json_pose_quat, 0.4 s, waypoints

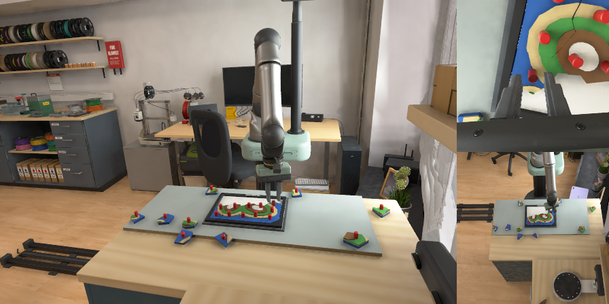R 508 84 60, 0 0 -100, 32 -95 0, 24. Base. Camera 1441 170 544, -92 -24 -31, -23 97 -6
{"arm": {"position": [0.508, 0.084, 0.060], "rotation": [0.000, 0.987, 0.161, -0.001], "gripper": 0.024}, "base": [0.000, 0.000, 0.000]}

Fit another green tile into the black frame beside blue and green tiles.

{"arm": {"position": [0.525, 0.051, 0.077], "rotation": [0.001, 0.987, 0.161, -0.001]}}
